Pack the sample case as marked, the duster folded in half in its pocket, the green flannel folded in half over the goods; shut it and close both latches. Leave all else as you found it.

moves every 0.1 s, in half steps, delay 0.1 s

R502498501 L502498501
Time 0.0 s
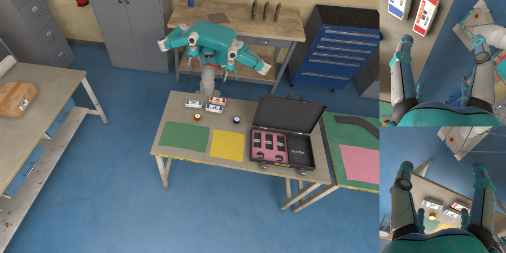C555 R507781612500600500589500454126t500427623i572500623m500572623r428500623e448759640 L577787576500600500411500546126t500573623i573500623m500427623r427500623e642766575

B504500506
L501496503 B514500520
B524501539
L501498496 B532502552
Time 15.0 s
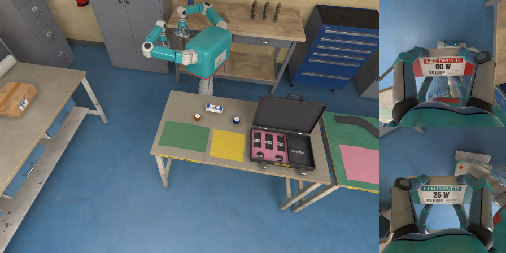C555 R485799754500600500523500403072t500456623i542500623m500541623r459500623e543758792 L439800695499600500483500599072t500545623i543500623m500459623r461500623e413761629

Rt501513498m509475493r517499496 L495498494500498500500t501486498i473502493m508523494r517502496 B521412541
R503492495500498500500t501513498m509475493r517499496 L503494495t501486498i473502493m509523494r517502496 B524413549
R504494498t501513498m509475493r517499496 Lt501486498i473502493m509523494r517502496 B528415555
Rt501513498m509475493r517499496 L498498499t501486498i473502493m509523494r517502496 B532417562
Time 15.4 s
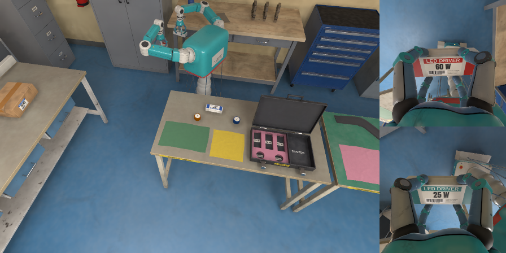C555 R474799756500600500529500404072t500456623i542500623m500541623r459500623e529758798 L431800696499600500478500597072t500545623i543500623m500459623r461500623e408761628

Rt501513498m509475493r517499496 L497498498t501486498i473502493m509523494r516502496 B536418567
R500496500t501513498m509475493r517499496 Lt501486498i473502493m509523494r516502496 B540421571
Rt501513498m509475493r517499496 Lt501486498i473502493m509523494r516503496 B544424575
R498498499t501513498m509475493r517499496 Lt501486498i473502493m509523494r516503496 B548427580
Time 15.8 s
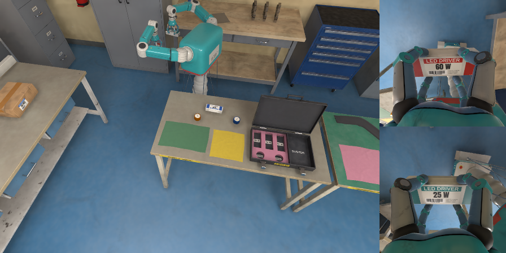C555 R452799756500600500540500408072t500456623i542500623m500541623r459500623e501758805 L417800691499600500466500594072t500545623i543500623m500459623r461500623e403761621

Rt501513498m509475493r517499496 Lt501486498i473502493m509523494r517503496 B552430584
R499496497t501513498m509475493r517499496 L501496498t501486498i473502493m509523494r517503496 B555434588
Rt501513498m509475493r517499496 Lt501486498i473502493m509523494r517503496 B559437590
Rt501513498m509475493r517499496 Lt501486498i473503493m509523494r516503496 B563441594
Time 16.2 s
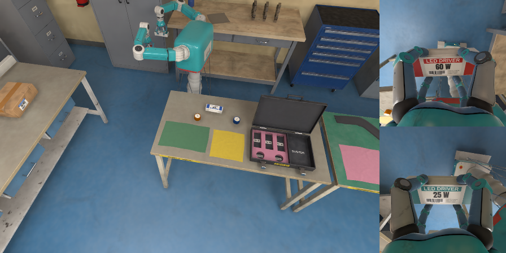C555 R426800753501600500553500415072t500456623i542500623m500541623r459500623e471758808 L401800683499600499453500588072t500545623i543500623m500459623r461500623e398761613

Rt501513498m509475493r517499496 L498498499t501486498i473503493m509523494r516503496 B565445597
Rt501513498m509475493r517499496 Lt501486498i473503493m509523494r517503496 B568449600
Rt501513498m509475493r517499496 Lt501486498i473503493m509523494r517503496 B571454601
R499496497t501513498m509475493r517499496 L499496497t501486498i473503493m509523494r517503496 B573458604
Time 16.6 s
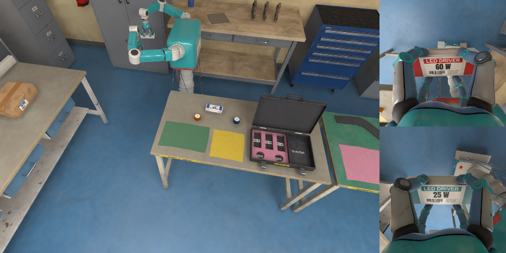C555 R390800742501600500569500428072t500456623i542500623m500541623r459500623e423758805 L380800669499600499436500577072t500545623i543500623m500459623r461500623e391761599

Rt501513498m509475493r517499496 Lt501486498i473503493m509523494r517503496 B574462607
Rt501513498m509475493r517499496 Lt501485498i473503493m509523494r517503496 B575467607
Rt501513498m509475493r517499496 Lt501485498i473503493m509523494r517503496 B574472607
Rt501513498m509475493r517499496 Lt501486498i473503493m509523494r517503496 B571476608
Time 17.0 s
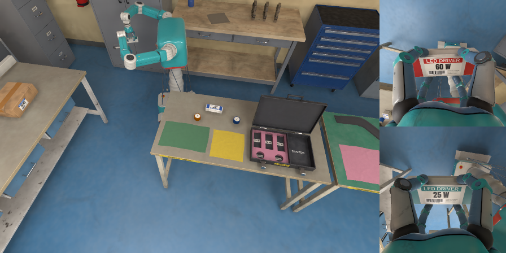C555 R351799722500600500584500446072t500456623i542500623m500541623r459500623e368758791 L358800648499600499420500560072t500545623i543500623m500459623r461500623e385761583

Rt501513498m509475493r517499496 Lt501486498i473503493m509523494r517503496 B571481607
Rt501513498m509475493r517499496 Lt501486498i473503493m509523494r517503496 B571486605
R499496497t501513498m509475493r517499496 L499496497t501486498i473503493m509523494r517503496 B570491606
Rt501513498m509475493r517499496 Lt501486498i473503493m509523494r517503496 B570496607
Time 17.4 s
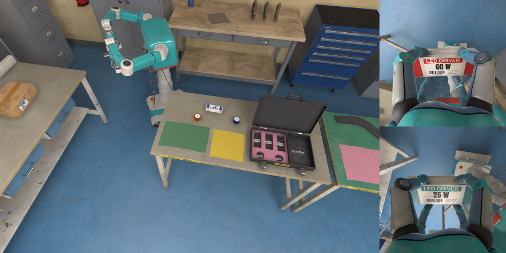C555 R312800688501600500595500470072t500456623i542500623m500541623r459500623e305758754 L338800619500600499407500536072t500545623i543500623m500459623r461500623e383761561

Rt501513498m509475493r517499496 Lt501486498i473503493m509522494r517503496 B571501604
Rt501513498m509475493r517499496 Lt501486498i473503493m509522494r517503496 B570505599
Rt501513498m509475493r517499496 Lt501486498i473503493m509522494r517503496 B569508591
Rt501513498m509475493r517499496 Lt501486498i473503493m509523494r517503496 B568512577
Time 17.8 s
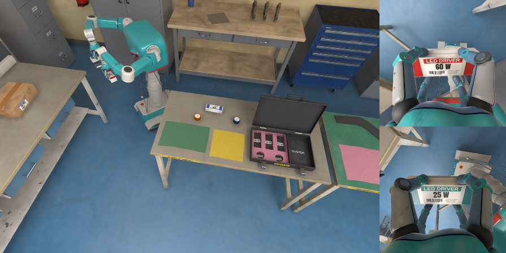C555 R288800645500600501600500498072t500456623i542500623m500541623r459500623e263758706 L333800586500600499400500509072t500545623i543500623m500459623r461500623e393761544

Rt501513498m509475493r517499496 Lt501486498i473503493m509523494r517503496 B566514562
Rt501513498m509475493r517499496 Lt501486498i473503493m509523494r517503496 B564516548
Rt501513498m509475493r517499496 Lt501486498i473503493m509522494r517503496 B561517539
Rt501513498m509475493r517499496 Lt501486498i473503493m509522494r517503496 B557519536
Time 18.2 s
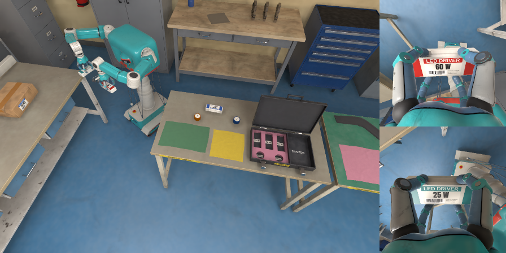C555 R277800603500600501597500523072t500456623i542500623m500541623r459500623e237758658 L335800556500600499401500484072t500545623i543500623m500459623r461500623e401761529

Rt501513498m509475493r517499496 L500496500t501486498i473503493m509522494r517503496 B553520533
Rt501513498m509475493r517499496 L500496500t501486498i473503493m509523494r517503496 B549522529
Rt501513498m509475493r517499496 Lt501486498i473503493m509523494r517503496 B545523524
R502494504t501513498m509475493r517499496 Lt501486498i473503493m509522494r517503496 B541524520
